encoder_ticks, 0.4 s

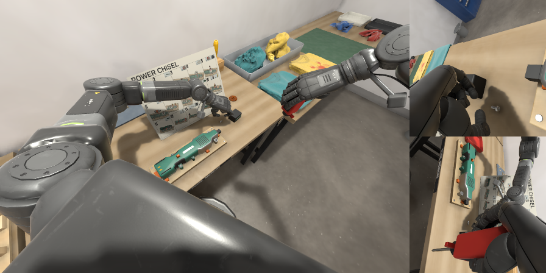R joints 87 36 -76 83 -63 78 94, 498 -92 253, 31 16 -94, -56 82 -5, 36, tips 5 20 124, 21 68 125, 4 72 126, -13 67 122, -28 63 109. L joints 65 47 -84 91 83 -35 -33, 524 157 41, 23 1 -97, -38 92 -8, 10, tips 18 -29 106, 18 -65 108, 7 -44 74, -10 -40 66, -21 -39 59. Torso joints 373. Base. Head 26 57. Camera 58 31 592, 48 23 -84, 43 -90 0
3042,2460,1184,2994,1328,2931,3123,36,5,20,124,21,68,125,4,72,126,-13,67,122,-28,63,109,2791,2584,1091,3080,2987,1645,1675,10,18,-29,106,18,-65,108,7,-44,74,-10,-40,66,-21,-39,59,373,0,0,2048,2341,2700

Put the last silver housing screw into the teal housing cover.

3042,2460,1185,2994,1328,2932,3123,21,12,59,111,20,47,118,5,57,121,-12,62,121,-27,63,109,2753,2597,1104,3087,3043,1701,1402,10,18,-29,106,17,-64,108,7,-44,74,-10,-40,66,-21,-39,59,373,0,0,2048,2341,2700
